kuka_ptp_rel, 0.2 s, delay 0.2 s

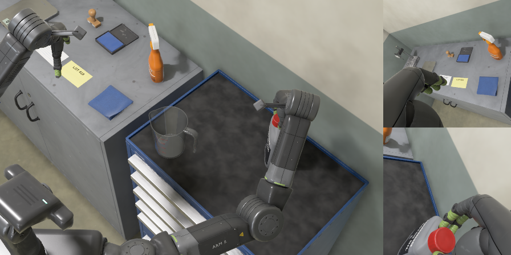R joints 72 65 -19 65 64 -98 -15, 469 -599 276, 0 1 -100, 100 1 0, 31, tips 15 22 124, 24 69 126, 6 68 125, -10 43 56, -22 42 51. L joints 115 -2 -48 56 53 -115 44, 505 -4 480, 0 0 -100, -100 0 0, 96, tips 15 12 123, 21 -106 124, 4 -106 125, -13 -107 122, -28 -104 102. Torso joints 383. Camera -430 -344 1480, 58 0 -81, 1 -100 1

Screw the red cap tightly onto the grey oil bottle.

R: PTP_REL {A1 9.07, A2 -4.83, A3 -3.19, A4 -14.34, A5 -3.58, A6 1.61, A7 -10.09}
R: GRIP(16.6)
L: PTP_REL {A1 -0.02, A2 0.05, A3 0.02, A4 0.09, A5 0.02, A6 -0.04, A7 0.02}
